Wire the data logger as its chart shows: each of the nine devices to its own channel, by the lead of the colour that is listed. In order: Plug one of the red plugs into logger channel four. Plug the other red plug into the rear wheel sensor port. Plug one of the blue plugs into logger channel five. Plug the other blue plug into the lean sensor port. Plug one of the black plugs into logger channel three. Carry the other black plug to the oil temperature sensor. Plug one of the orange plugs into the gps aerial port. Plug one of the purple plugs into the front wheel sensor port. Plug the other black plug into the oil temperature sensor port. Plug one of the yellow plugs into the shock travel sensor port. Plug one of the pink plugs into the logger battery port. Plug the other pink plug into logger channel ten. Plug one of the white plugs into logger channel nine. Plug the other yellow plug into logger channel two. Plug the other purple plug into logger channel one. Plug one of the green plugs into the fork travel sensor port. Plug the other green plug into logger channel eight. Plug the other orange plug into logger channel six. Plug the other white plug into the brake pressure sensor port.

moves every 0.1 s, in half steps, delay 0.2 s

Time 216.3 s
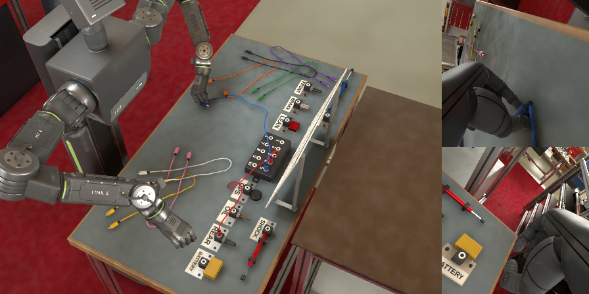C552 R469796407500600501588500453005t515526591i515552592m505537562r492534556l482532550e382718408 L477842580533592478558499582002t512472605i513450605m506463556r492466550l482466545e455745647

hold
hold
hold
L500494500
L504480501501500501500
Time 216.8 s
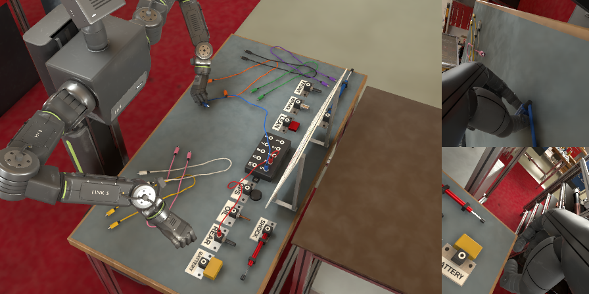C552 R469796407500600501588500453005t515526591i515552592m505537562r492534556l482532550e382718407 L477842580533591477558499582002t513471605i513450605m506463556r491465550l482466545e455745647

L513466496506500508500t501494498i501505499m500500501
L523456492510500516500t500494499i500504499r500500501
L535456485517498525500
L547460482521494530500i500506499
L552466482523488534500
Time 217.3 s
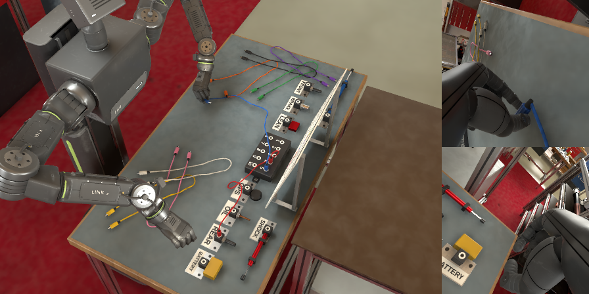C552 R469796407500600501588500453005t515526591i515552592m505537562r492534556l482532550e382718407 L481835578526595482558500582002t513471605i513449605m506463556r491465550l482466545e456741647

L554472483523482534500
L551478486520476534500
L550482487517472531500
L547486487516470530500
L547488487513468530500
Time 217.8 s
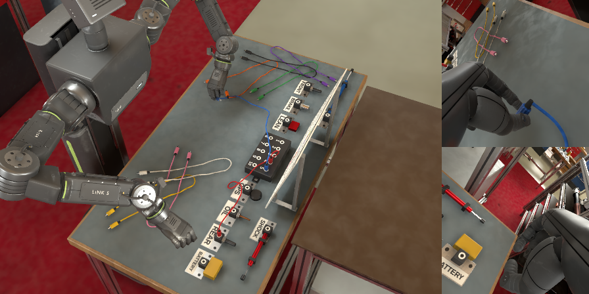C552 R469796407500600501588500453005t515526591i515552592m505537562r492534556l482532550e382718407 L492829575501600499546500589002t513471605i513450606m506463556r491465551l482466545e467744643

L544490487511468528500
L544490487510468530500
L542492489508466528500
L541494490506466528500
L540496492504466527500
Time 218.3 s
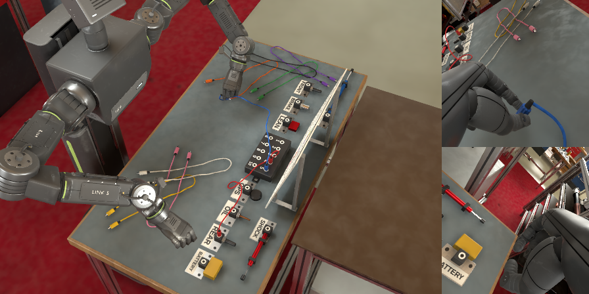C552 R469796407500600501588500453005t515526591i515552592m505537562r492534556l482532550e382718407 L501826573478597506523500597002t513471605i513450606m506463556r491465551l482466545e475747639

L541494490503466528500
L541496490501464527500
L540498489499464527500
L538498490499464527500
L537498492497464525500
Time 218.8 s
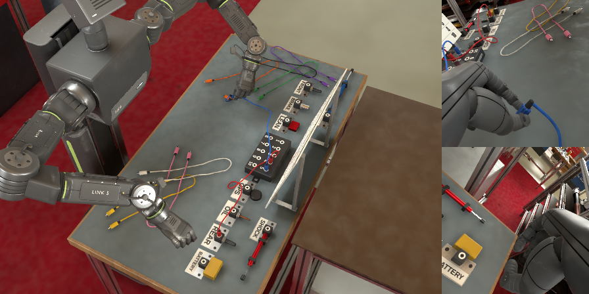C552 R469796407500600501588500453005t515526591i515552592m505537562r492534556l482532550e382718407 L509825571458591500500500600002t513471605i513450606m506463556r491465551l482466545e480749636

L537498492496462524500
L535498493494462525500
L535498493493462524500
L535498493491462523500
L534500494490462521500
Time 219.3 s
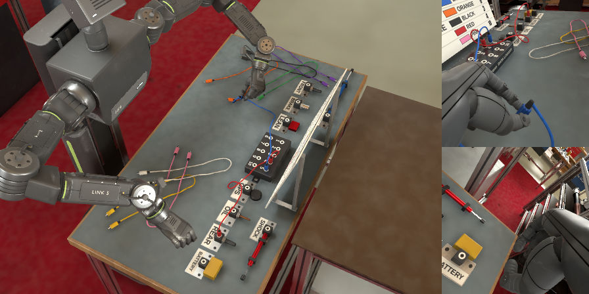C552 R469796407500600501588500453005t515526591i515552592m505537562r492534556l482532550e382718407 L518824568442579481469500595002t513471605i513450606m506463556r491465551l482466545e484752633

L534502494490462521500
L535502493489460520500t500495498i501506497m500500501l500500501
L535502493487460518500
L534500492486462517500e494518503
L531500492486462517500
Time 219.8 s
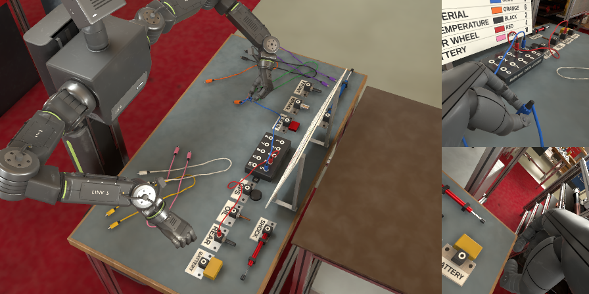C552 R469796407500600501588500453005t515526591i515552592m505537562r492534556l482532550e382718407 L525823566439568460445500584002t513471605i513450605m506463557r491465551l482466546e485754631

L531502492486462514500t501493498l501500500
L533504493484460513500i501505499m500500499
L533506493484458513500
L530504493483458511500l500500499
L530502493482458510500
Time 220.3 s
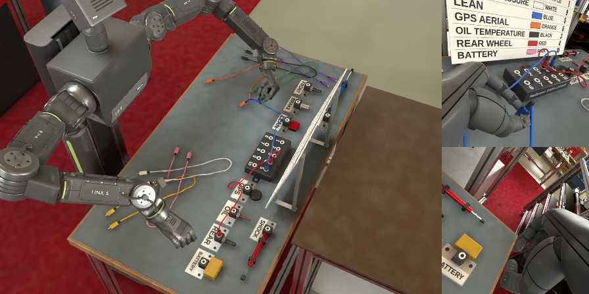C552 R469796407500600501588500453005t515526591i515552592m505537562r492534556l482532550e381719408 L534823563448554434422500562002t513471605i513450605m506463557r491465551l482466546e482763633

L530502493483458508500
L533504493484456507500
L534506492483456506500
L533508490484456504500
L531508489486456503500
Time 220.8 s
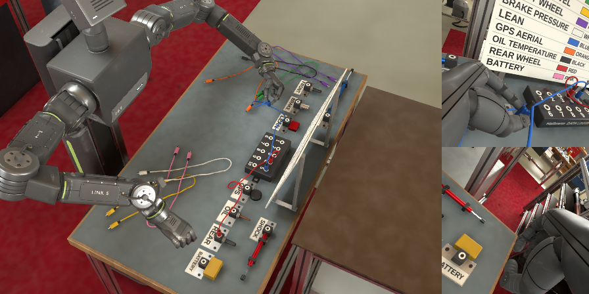C552 R469796407500600501588500453005t515526591i515552592m505537562r492534556l482532550e381718408 L542823561469542415406500534002t513471605i514450605m506463557r491465551l482466545e474773634

L531510486487456501500e462554487
L531510483489456500500
L530512482492454500500e465556479
L530514482497454500500
L528518480499458499500
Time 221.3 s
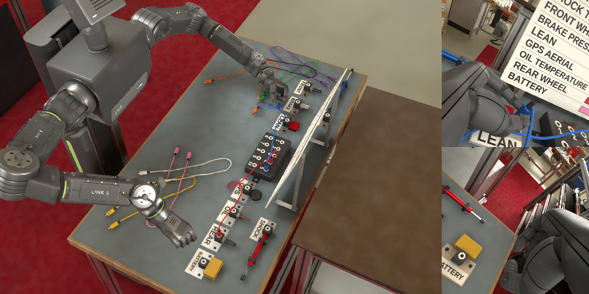C552 R469796407500600500588500453005t515526591i515552592m505537562r492534556l482532550e382718408 L549825559495534406400500506002t513471605i514450605m506463556r491465551l482466545e468782633

L524522479499464499500
L517524480500474500500
L511522486500482500500
L506514492
hold
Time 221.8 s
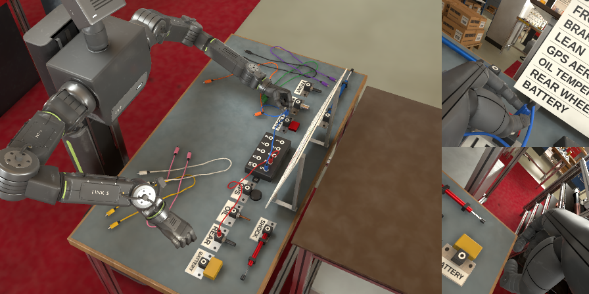C552 R469796407500600501588500453005t515526591i515552592m505537562r492534556l482532550e382718408 L556829555521533408403500477002t513471605i514450605m506463556r491465551l482466545e463794626

L499504499
hold
hold
hold
hold
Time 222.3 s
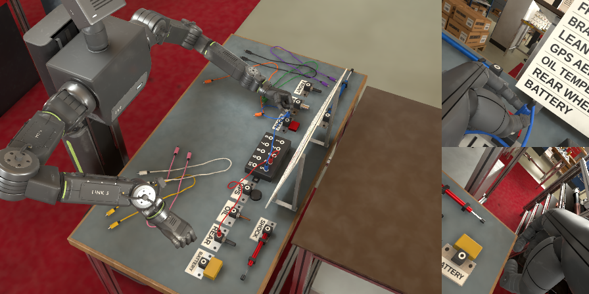C552 R469796407500600501588500453005t515526591i515552592m505537562r492534556l482532550e382718408 L556830554523533408403500476002t513471605i514450605m506463556r491465551l482466545e463795625

hold
L499506499
L499508496
L497510494
L499510496
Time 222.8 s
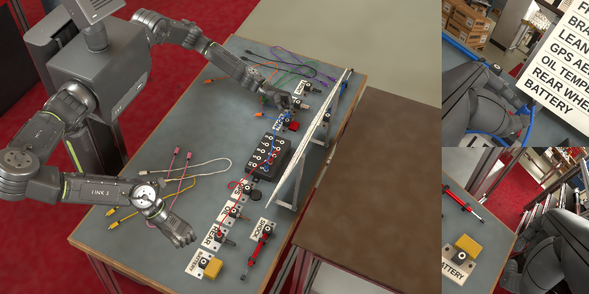C552 R469796407500600501588500453005t515526591i515552592m505537562r492534556l482532550e382718408 L556831554523533408403500476002t513471605i514450605m506463556r491465551l482466545e463796625

L499510499
L499508501
L497508503
hold
L497506503
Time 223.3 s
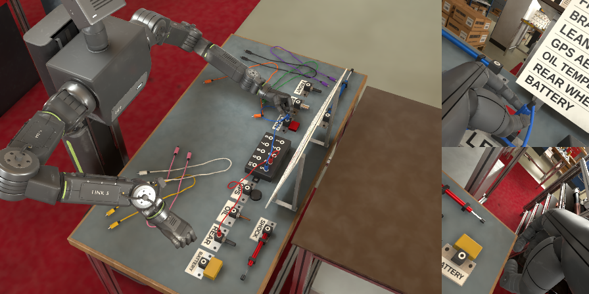C552 R469796407500600501588500453005t515526591i515552592m505537562r492534556l482532550e382718408 L556833553523532408403500476002t513471605i514450605m506463556r491465551l482466545e462797623

L499504504
hold
L499504504
hold
Le496504499
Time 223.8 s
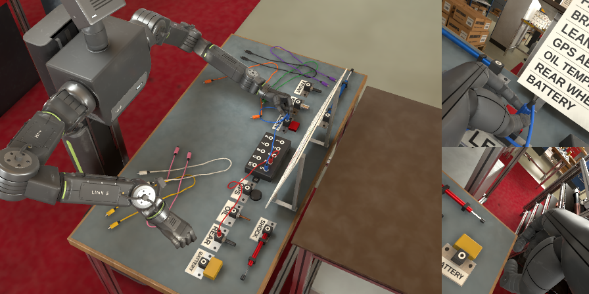C552 R469796407500600501588500453005t515526591i515552592m505537562r492534556l482532550e382718408 L556833554523532408403500476001t513471605i514450605m506463556r491465551l482466545e462797623

L499504501
hold
hold
hold
hold
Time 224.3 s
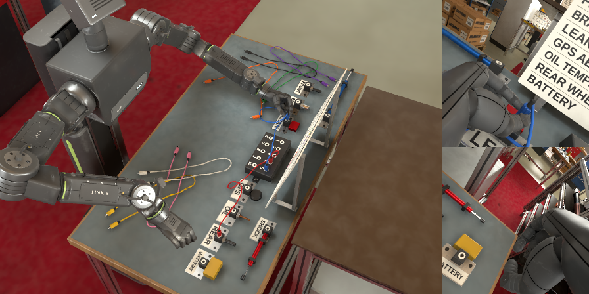C552 R469796407500600501588500453005t515526591i515552592m505537562r492534556l482532550e382718408 L556833554523532408403500476001t514471605i514450605m506463556r491465551l482466545e461798623

hold
L499504501t500491498i501507498
L497506503t500486495i501512495r500500499
L497508503t501481493i503517493m500500498r500500498l500500499
L497512503i503518493l500499498
L496514501m500500498r500499498
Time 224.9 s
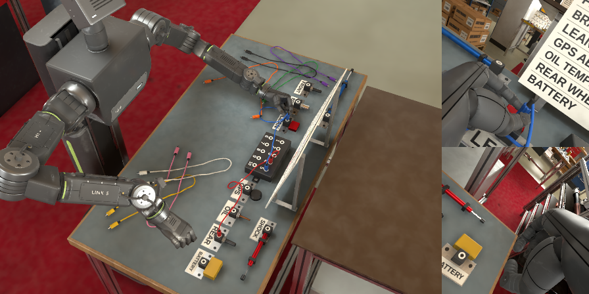C552 R469796407500600501588500453005t515526591i515552592m505537562r492534556l482532550e382718408 L556833554523532408403500476000t514469604i514451605m506463556r491465550l482466545e461799623

L496514501m500499498r500499498
L496516501
L496516501
L496516499
hold
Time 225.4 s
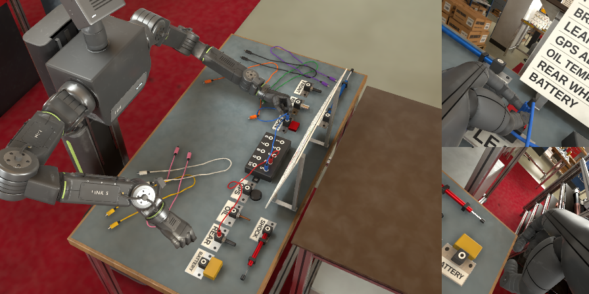C552 R469796407500600501588500453005t515526591i515552592m505537562r492534556l482532550e382718408 L556835555523532408403500476000t515469605i514451605m506462553r491464547l482465543e460800621

hold
hold
hold
L496510499t500481492i503519492l500500499
L496512499
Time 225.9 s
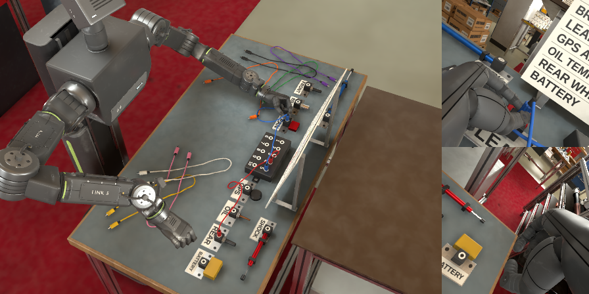C552 R469796407500600501588500453005t515526591i515552592m505537562r492534556l482532550e382718408 L555836554523532408403500476000t515469604i514450606m506462553r491464547l482465543e460801621

L497514497t500481492
hold
hold
hold
L496508499
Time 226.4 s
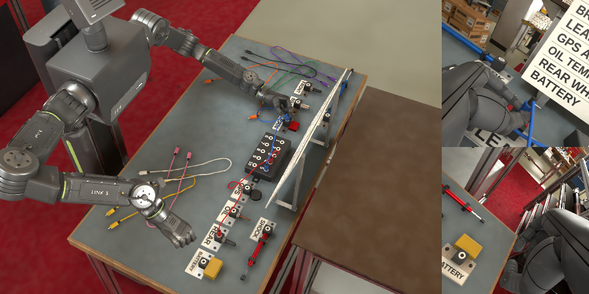C552 R468796407500600501588500453005t515526591i515552592m505537562r492534556l482532550e382718408 L556836554523532408403501476000t516468604i513450605m506462553r491464547l481465542e459801620

L496506499t498488495i502513495m500500501r500500501l500500501
L497504497t497500499i500502499m500500504r500502503l501501503
L496504499t497509500i499494500m500502507r500502507l501502506
L496504507t497510500i499493500m499501507l501501504
L496502516t498510501i499493500
